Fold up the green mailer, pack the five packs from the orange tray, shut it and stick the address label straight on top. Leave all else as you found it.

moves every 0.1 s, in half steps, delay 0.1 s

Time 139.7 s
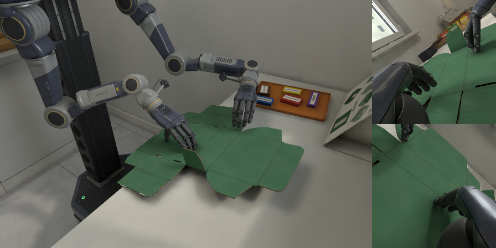C535 R495635421518597487580477444096t514487623i521601626m504607625r487607622l473601604e390618445 L544631438483583447524556579071t514497624i521411625m504411626r488410622l473411609e491602511

hold
hold
R503506499508500512500t502502501 Lt502498500
R507508499518500525500
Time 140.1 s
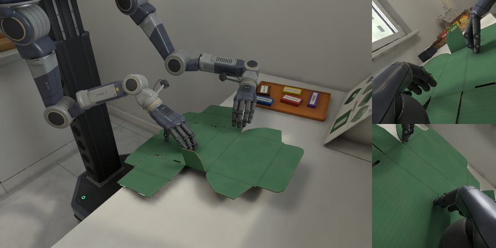C535 R495636421517598488580479444096t514487622i521602626m504607625r487607622l473601604e392618445 L544631438483583447525556579071t514497624i521411625m504411626r488410622l473411609e491602511

R509510499522500531500t503503501
R509508499519500528500 L497496497t502498500
R504504500513500516500t504503501 L488476486505498498500
Rt500499500m501500501 L481458472510498496500
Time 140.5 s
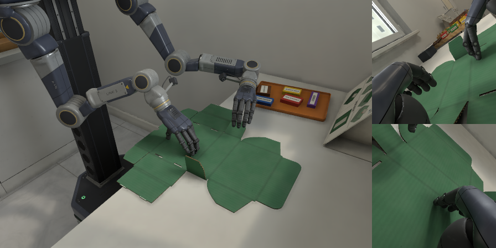C535 R496636421499600500582501443096t516489623i521601626m503606624r487607622l473601604e403616443 L544631438483583447525556579070t515496624i521411625m504411626r488410622l473411609e491602510

Rt498498500 L472454460513500495500
L467462451512500497500
Rm502500502 L463476445512500497500
L463492443510500498500t500499501
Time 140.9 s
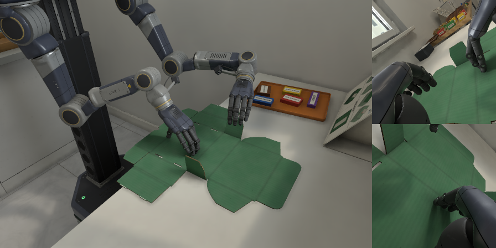C535 R496636421498600502582503443096t515488623i521602626m503606624r487607622l473601604e405616443 L537622429486588455526547585070t516496624i521411625m504411626r488410622l473411609e488602506

L464510448
R497512503 L466526453
Rm502501501 L471544461t500497500
L479546472
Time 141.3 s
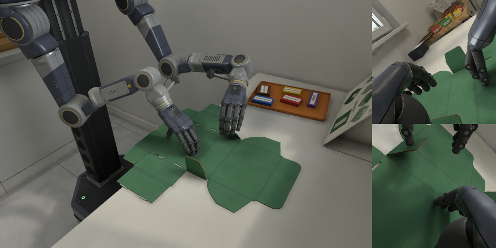C535 R496636421498600502582503442096t515488623i521602626m503606625r487607622l473601604e404616443 L530625418487590458526544586070t516496625i521411625m504411626r488410622l473411609e485603503

L495510496t500498500
L510468517
L523454534t499500500
Rm502501501 L528460542t499501500
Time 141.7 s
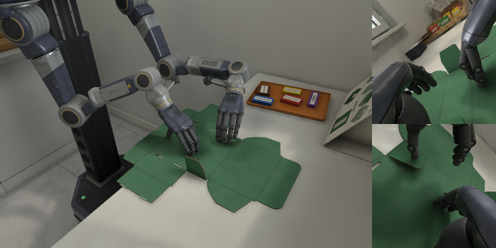C535 R496636421498600502582503442096t515488623i521602626m504606626r487607622l473601604e404616443 L530625418487590458526544586068t516494625i521411625m504411626r488410622l473411609e486603504

L532470548
L532472546t500502500l500498499
L522456531
Rm503502500 L511438515
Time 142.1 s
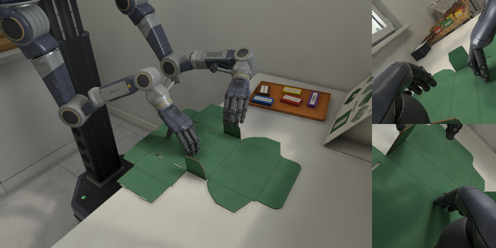C535 R496636421498600502582503442096t515488623i521602626m504606626r487607622l473601604e404616443 L537618428487590458526544586069t515495625i521411625m504411626r488410622l473411609e489601506

L502454505
L500484500
Ll499496499
hold
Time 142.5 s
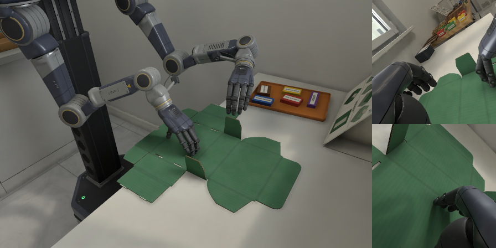C535 R496636421498600502582503442096t515488623i521602626m504606625r487607622l473601604e404616443 L537610428487590458526544586070t515496625i521411625m504411626r488410622l473412610e491600506

hold
hold
L500500500
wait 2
R506502496503496503500 L482498516501486498500
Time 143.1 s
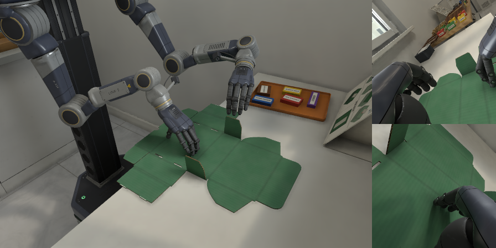C535 R496636421498600502582503442096t515488623i521602626m504606625r487607622l473601604e404616443 L538611428487590458526544586070t515496625i521411625m504411626r488410622l472408608e491600505

R514492488503492503500 L463494532503470499500
R513484484501490503500 L450492540502464501500
R513476484500490500500m499500500 L449490539500466500500
R517478481501490498500m498499500 L447492538500466500500
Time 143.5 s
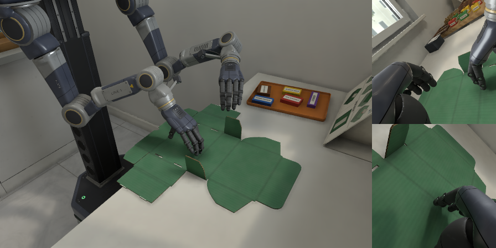C535 R499633418496600502585504448096t515488623i521602626m506608626r487607622l473601604e409614441 L529609436498590457505543590070t515496625i521411625m504411626r488410622l472408608e476611513

R521484476499490497500 L446492536502466501500
R525490472499488497500 L445496533502466501500
R528494471499488497500 L443500532502466501500
R528496471499488497500 L439506531502466501500
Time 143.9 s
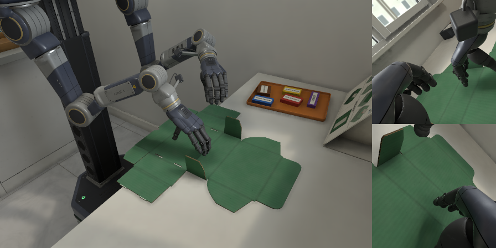C535 R505631412498600501589503455096t515488623i521602626m504607626r487607622l473601604e414612439 L518609444508591459481542589070t515496625i521411625m504411626r488410622l472408608e459617523

R529500473497486497500 L432510527503466499500
R521508481497490497500 L425516527501466498500
R511516489499494497500 L420524525500466500500
R506522492501496498500 L418530524502466501500
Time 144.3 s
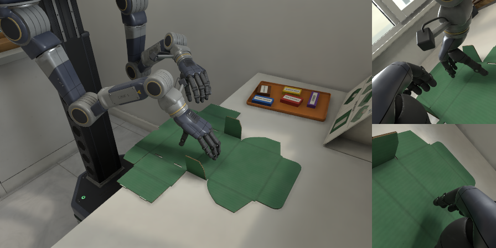C535 R510632408499600500592501462096t515488623i521602626m504607626r487607622l473601604e417611437 L505611449518591462461542582070t515496625i521411625m504411626r488410622l472408608e444618534

R507522494 L415532525502466501500
R506520496499498497500 L417538526502466501500e421460573
R504518495 L420542525500468500500e397448547
R502514496500498500500 L442560514500476500500e405450525
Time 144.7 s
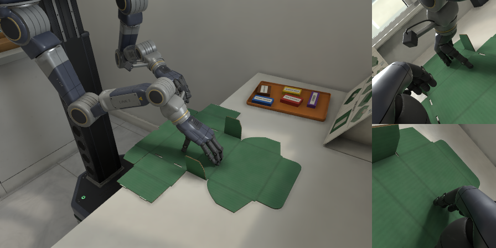C535 R512637406501600500593499464096t515488623i521602626m505605625r487607622l473601604e417611436 L485620456527591470439541568070t515496625i521411625m504411626r488410622l472408608e421608555

R498518499m499501500 L468584499500488500500e437466506
R498522499 L501588483e481496488
R497524501m499502500 L526572474e517520475
R496524500m499503500 L528542479e524522480
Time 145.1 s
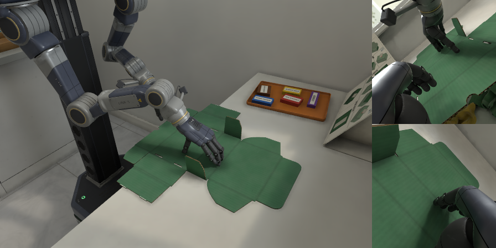C535 R512637406503600499593497464096t515487623i521602626m505604625r487607622l473601604e416611436 L482635454529591471436541565070t515496625i521411625m504411626r488410622l472408608e413604555

R496524500m499504501 L513516490
Rm499505501
Rt501502501i500505498
Rm499506501
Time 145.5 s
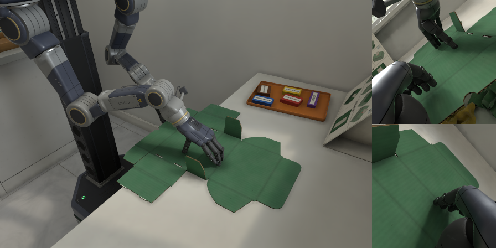C535 R512637406503600499593497464096t515487623i521602625m504604625r487607622l473602604e416611436 L485639452529591471436541565070t515496625i521411625m504411626r488410622l472408608e416607552

Rt501502501i500504499m498506501 L513494490
Rm498507501 L526486481500502500500
Rt501502501 L525468482
Rm499505500 L515448489
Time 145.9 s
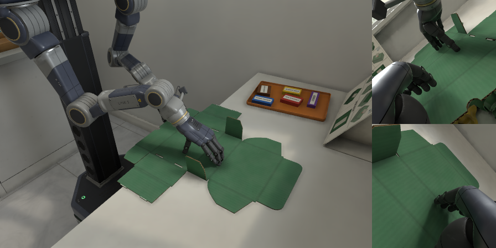C535 R512637406503600499593497464096t515489623i521605624m503609625r487607622l473602604e416611436 L488636450528591471436541565074t514500624i521411625m504411626r488410622l472408608e421610550

L516438487t501495500
Rm501502500 L526440481t501492500
L538448473t501490500
Rm501501500 L546460468t501489501
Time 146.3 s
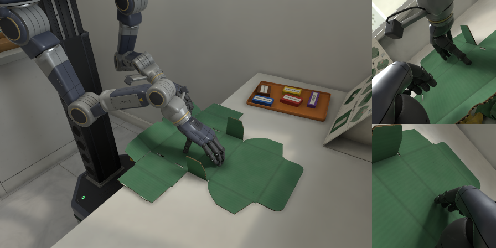C535 R512637406501600499593498464096t515489623i521606624m503610625r487607622l473602604e417611436 L493624446528591471436541565074t515500624i521411625m504411626r488410622l472408608e430614545

Rt501499500m501499500 L551476463t501490501
Rm502498501 L551492461
Rt501498499m502497501 L545504465t501489501
Rm502496501 L536512472
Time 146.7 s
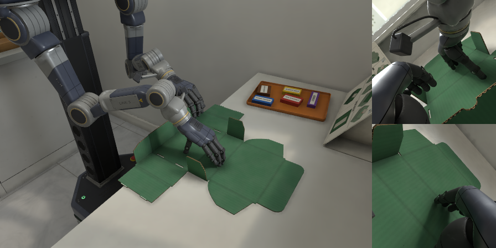C535 R512637405502600499593498464096t516489623i521606624m503610624r487607622l473602604e417611436 L503622439528591471436540566071t515497624i521411625m504411626r488410622l472408608e444618536

Rt500498499 L503504497t501490500
Rm502495502 L468492523
Rm502495502 L449496539
Rm502494502 L448510541t501496500
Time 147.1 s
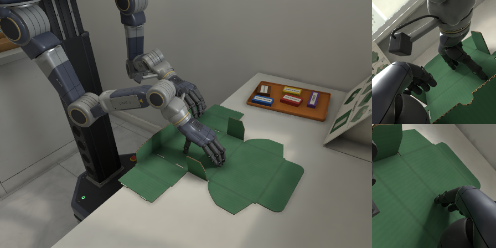C535 R513637405502600499593497464096t516488623i521606624m503610624r487607622l472602603e417611436 L499622442528591471436541565065t515491624i521411625m504411626r488410622l472408608e438617539

Rt499499500 L469518548t501499500
Rm502493502 L495520557t501501500
Rm502492502 L517516566500496500500t500505500
Rt499499499 L531512574500490500500t499506500
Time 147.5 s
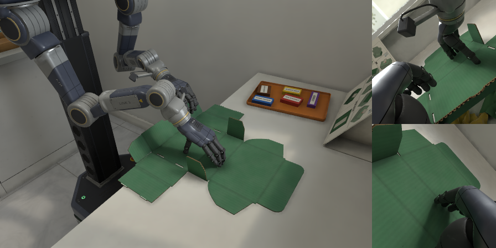C535 R513637405502600499593497464096t516488623i521606624m504609624r487607622l472602603e417611436 L497625454529591471435541565064t516490624i521411625m504411626r488410622l472408608e424611548

Rm502491503 L540506580502482501500
Rt499500499 L542500581502472501500
Rm502490503 L528500556501478498500
Rt499503501m502489503 L511500520501490498500t500501500
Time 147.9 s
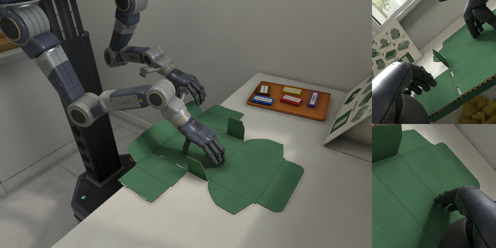C535 R513637405503600499593497464096t516487622i521606624m504609625r487607622l472603603e416611436 L505626470533591476426541554069t515495624i521411625m504411626r488410622l472408608e415607550

R491524505t499504501m502489502
Rt499506502m502488502
Rt499507502m502488502
Rt499508502m502487502
Rt499506501
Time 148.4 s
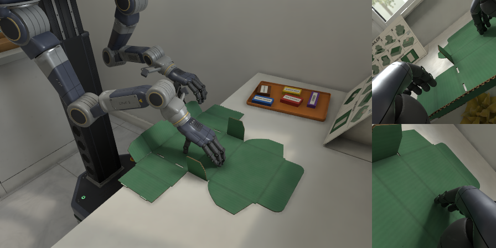C535 R513637405502600499593497464096t516488623i521606624m504609625r487607622l472603603e417611436 L505626470533591476426541553070t515495624i521411625m504411626r488410622l472408608e415607550

Rt498505501m502486502
hold
Rm502485502 L500500500
hold
Rm502485502
Rm502485502 L504500500500502500500
L527502498500504500500
L550500495500506500500
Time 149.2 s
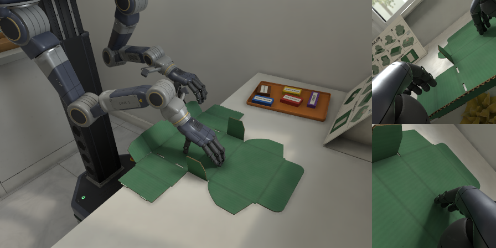C535 R513637405503600499593497464096t515488623i521606624m505607625r487607622l472603603e417611436 L506626470533591476426541554070t515496624i521411625m504411626r488410622l472408608e417608549

Rm501485502 L555482482
L548464468
L533460453
Rm501486503 L518464442
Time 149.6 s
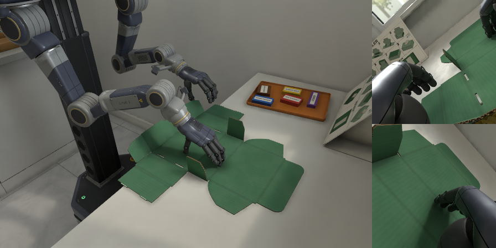C535 R513637405503600499593497464096t515488623i521606624m505606625r487607622l472603603e417611436 L517622465532591475427541556071t515497624i521411625m504411626r488410622l472408608e432615541

L495474435
L476484433500500500500t501498500
L459498439503500503500
L449510450504500506500t502498500
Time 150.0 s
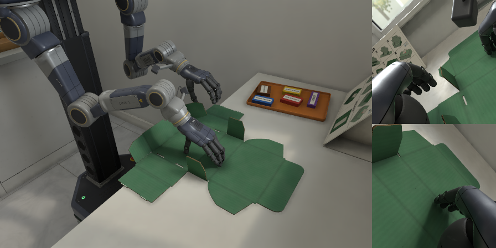C535 R513637405503600499593497464096t515489623i521606624m505606625r487607622l472603603e416611436 L515617451532592476427540556071t514497624i521411625m504411626r488410622l472408608e444618536

Rm500486502 L442522467504500506500
L440530483504500506500t502499501
Rm500487502 L445532501504500506500
L462524508t502500501
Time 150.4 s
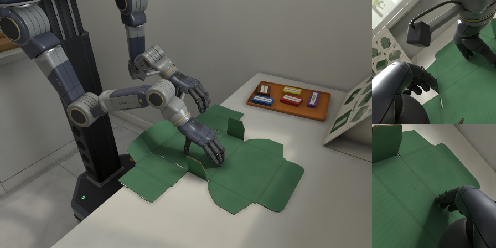C535 R513637405503600499593497464096t515489623i521606624m504606625r487607622l472603603e416611436 L503622445528594479426535557068t515494625i521411625m504411626r488410622l472408608e443617538

L498500499500500500500t502501500
L532478492499500497500t501502500
Rt499503500 L549472497497500497500t501502499
L551474509495500496500t500502499
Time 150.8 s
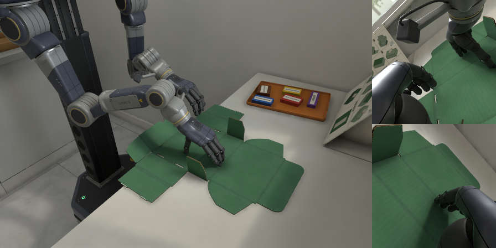C535 R513637405503600499593497464096t515489623i521606624m504606625r487607622l472603603e416611436 L504621445528594479426535557068t516494625i521411625m504411626r488410622l472408608e445618536

L549478523496500494500t499501500
L542482533496500494500t499501500
L532476537
Rm501488502 L518464538499500497500
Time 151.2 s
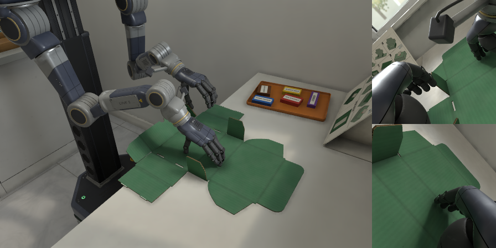C535 R513637405503600499593497464096t515489622i521606624m504606625r487607622l472603603e417611436 L514616450531592476427540556070t516496625i521411625m504411626r488410622l472408608e443618536

Rt500504501 L497450532
L480444522
L482462512
Rt500504501m500488502 L494488504500500500500
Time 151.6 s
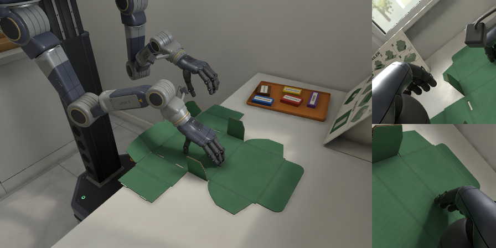C535 R513637405503600499593497464096t515489622i521606624m504606625r487607622l472603603e417611436 L513606456532591475428541556070t515496624i521411625m504411626r488410622l472408608e444618535

hold
hold
hold
R491498505t500514503i500490501m500489500r500493500l500494503 L501502494504514502500t500507500i500492500m500492500r500493500l500494497
R491470505t500513502i500485501m500487500r500488500l500490505 L503502488510528502500t500510500i500490500m500490499r500490500l500492496
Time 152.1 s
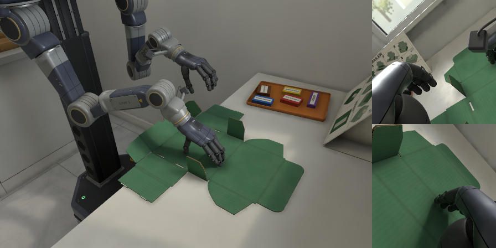C535 R513637405502600499593497464096t515490623i521605624m504606625r487607622l472603603e417611436 L513606457532592475428540557070t515496624i521411625m504411626r488410622l472408608e445618534

R495446502i500486500m500489499r500489500l500490505 L503502488512534503500
R496432500500500500500t500504500i500496500r500490500 L500502489510534502500
R493434501t500499500m500499500r500495500 L498502488510534502500i500499500
R488438502498502499500t501514500i500493500m500496500r500496500 L499502487510534502500
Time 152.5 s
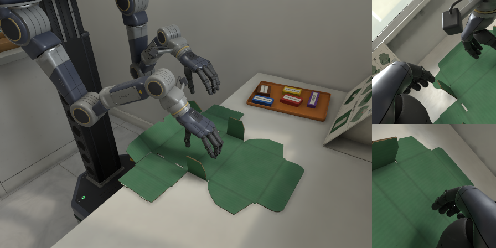C535 R512626406501600500593499464074t515502625i521591625m504592625r488593622l472592608e421609435 L514607454524594476444533576090t515506624i521401625m504401625r488400622l473404606e451618530

R471450501497504497500t500502500i500498500m500498500 L502504486510534502500
R455460503497506492500t500511500i500495500m500496500 L501504487510534502500
R446470505495508491500t500495499i500503500m500500501 L500504489510532502500
R440476507495508491500t500496500m500500501 L500502489512532503500
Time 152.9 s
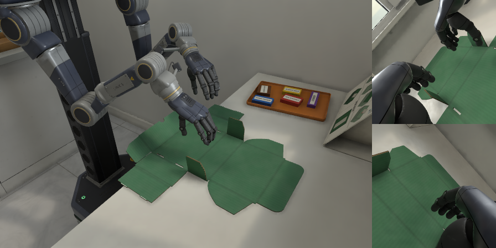C535 R506616406504600498592496462065t515508625i521588625m504589625r488590622l472592608e419610435 L514608451517596478463527589090t515506624i521401625m504401625r488400622l473404606e458618526

R438484508494508489500i500502500m500501500 L502504486512534503500
R434494507494508489500 L502504486509534504500
R431498508494508489500 L500504485509532504500
R430496505494510489500 L500502485510532502500
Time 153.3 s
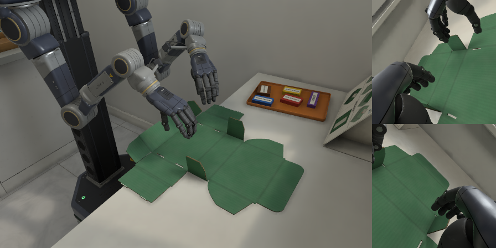C535 R492613408513599492588485456070t515504625i521589625m504589625r488590622l472592608e403616440 L514609448509598483489518598090t515506624i521401625m504401625r488400622l473404606e471614521

R430496505494510489500 L500502485510534502500
R433496504494510489500 L500504485510534502500
R433496504493508491500 L498508484510534502500
R434496507494508489500 L496508483510534502500
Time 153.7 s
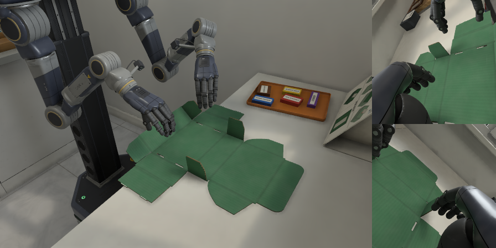C535 R477612408521597486583475450070t515504625i521589626m504589625r488590622l472592608e385618446 L514610444504599489514510598090t515506624i521401625m504401625r488400622l473404606e480610516

R435498509494510489500 L494510478512532503500
R434500511494510489500 L491514475512532503500
R437502510494508489500 L484528467510530502500
R444506509493508491500 L473546460506524501500
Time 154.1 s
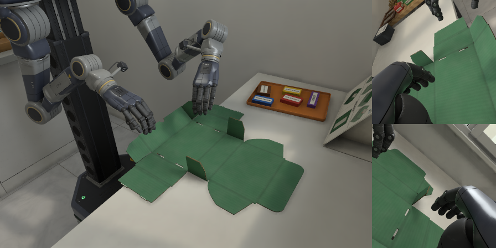C535 R463611410528594480577465446070t515504625i521589626m504589625r488590622l472592608e363614453 L513613440500600498538502592090t515506624i521401625m504401625r488400622l473404606e486605511

R459524509494506493500e414462518 L468566463503514499500
R478544510498504495500 L467580471
R493556506499502497500 L478580484500500500500
R505556498 L493572497
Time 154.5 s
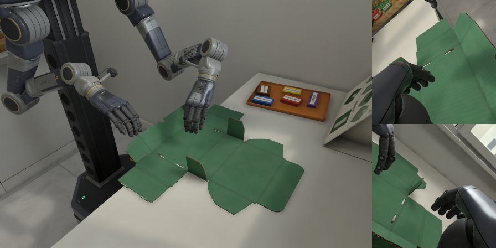C535 R456618411532592476573460444070t515504625i521589626m504589625r488590622l472592608e348607457 L506628432500600500547500588090t515506624i521401625m504401625r488400622l473404606e482608511

R518554488 L499554502
R523550482 L499536502
R514530488 L499518502
R503510497 Lm499499502
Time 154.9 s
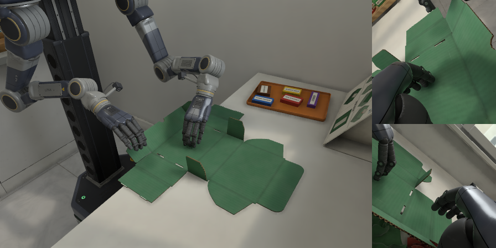C535 R460629409532592475573460445070t515504625i521589626m504589625r488590622l472592608e350608457 L506637432500600499547501589090t515507624i521401625m505402624r488400622l473404606e479609513

Lm499498502
Lt499499500
Lm498498502
Lt499498500m498497502
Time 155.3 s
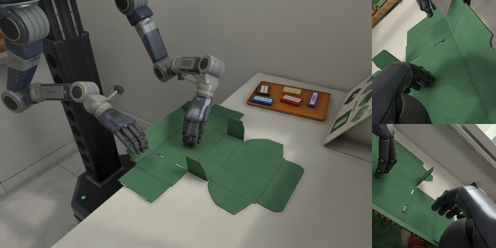C535 R460629409532591475573460445070t515504625i521589626m504589625r488590622l472592608e350608457 L506637432500600498547502589090t515507624i521401625m505402625r488400622l473404606e479610513

R501500498
R503500499
hold
Lm498497501
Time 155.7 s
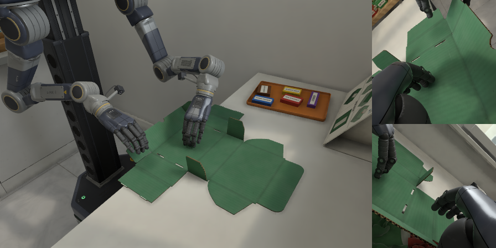C535 R460629409532591475573460445070t515504625i521589626m504589625r488590622l472592608e351608457 L506637432500600498547502588090t515506624i521401625m504402625r488400622l473404606e479610513

Lm498496501
hold
R501498492 Lt500498501
R504492476
R513478469 Lt500498501m497496501
R527460472 L499516502m497495501
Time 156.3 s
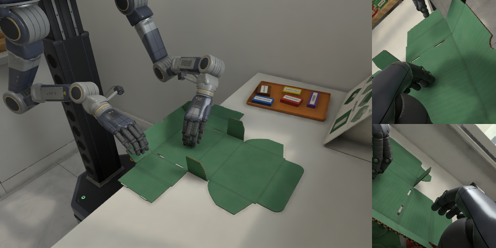C535 R461627405532591475573460445070t515504625i521589626m504589625r488590622l472592608e354610456 L506637432500600498547502588090t515506625i521401625m504402625r488400622l473404606e479610513

R541452485
R553456499
R558464518 Lt500498500
R558476533t501502500 Lm498494501
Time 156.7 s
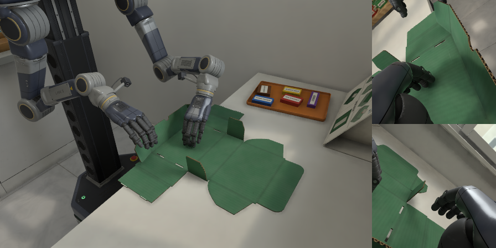C535 R472618404532592475573460445072t513502624i521589626m504589625r488590622l472592608e369616450 L506637432500600498547502588090t515506625i521401625m504402625r488400622l473404606e479610513

R551490548502500501500t502503500
R541506557503500503500t503504500
R529526560504500506500t505503500
R515544561506500507500
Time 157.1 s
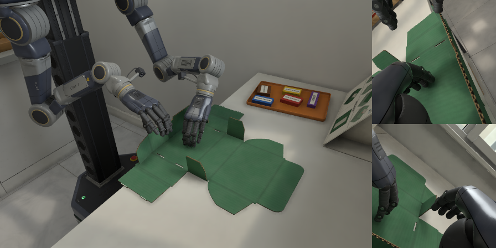C535 R480616415530592476574462444066t506508623i521589626m504589625r488590622l472592608e377618447 L506637432500600498547502588090t514505624i521401625m504401625r488400622l473403606e479610513

R501560555507500505500t513498501 Lm498494501
R493568543506500502500t516495502
R497554516t519496503
R518520484t523499503 Lt501499500
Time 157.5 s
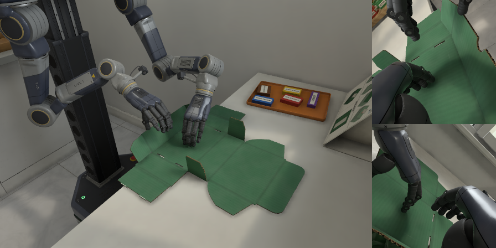C535 R478624425525595480576468443073t508501623i521589626m504589625r488590622l472592608e374617446 L506637432501600497546502589091t514505624i521401625m501398626r488400622l473403606e479610513

R522482459497502492500t519504501 Lm502495500
R512468451496502490500t517509501 Lt502494502i500503501m503499500
R499474447494502489500t513514501 Lt501490502i500506501m503502500
R486482442493500491500t507515501 Lt502489502
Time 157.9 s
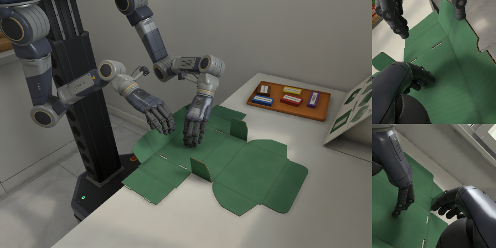C535 R481618416529593478574464444072t527502624i521589626m504589625r488590622l472592608e378618447 L507637432501600498546501589090t514504625i521403626m501396625r488400622l473403606e479610513

R472480449494500493500t493504500 Lt502484502i500506501m503505501
R464474463496500494500t488498500 Lt501482502i500507501
R460464487t488496500 Lt501484502i499506501
R458452512
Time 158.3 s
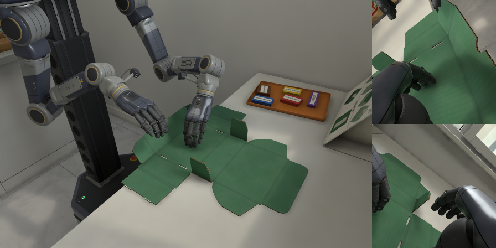C535 R474612408532591475573459445069t518505625i521589626m504589625r488590622l472592608e372617449 L507637432501600499546501589085t514501626i521405626m503397625r488400622l473403606e480609512

R467458521 Lt501488501i500504501
R485480511 Lt501489501
R497496503 Lm501503501
Lt501490501i500503500
